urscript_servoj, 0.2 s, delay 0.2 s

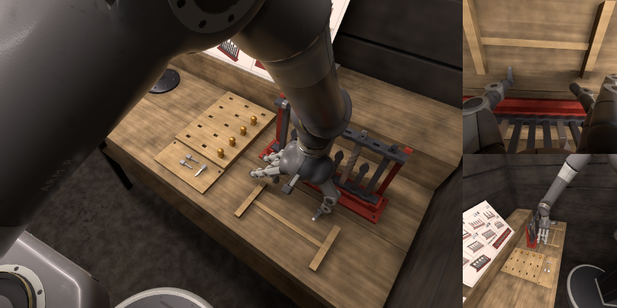R joints 35 50 11 99 -25 38 -104, 558 -248 32, 0 1 -100, 19 98 1, 121, tips 0 -73 176, 30 122 159, 0 71 178, -30 123 159. Torso joints 834. Base. Camera 170 -303 668, 52 33 -79, 47 -88 -6
servoj([0.6194, 0.8687, 0.1999, 1.7340, -0.4420, 0.6617, -1.8074])
rq_move(53)
set_thumb([0.000, -0.073, 0.176])
set_index([0.030, 0.122, 0.159])
set_middle([0.000, 0.071, 0.178])
set_ring([-0.030, 0.123, 0.159])
set_torso([0.834])
set_base([0.000, 0.000, 0.0000])

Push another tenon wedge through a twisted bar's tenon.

servoj([0.6241, 0.8735, 0.2023, 1.7318, -0.4405, 0.6605, -1.8116])
rq_move(54)
set_thumb([0.000, -0.072, 0.177])
set_index([0.030, 0.126, 0.156])
set_middle([0.000, 0.070, 0.178])
set_ring([-0.030, 0.125, 0.157])
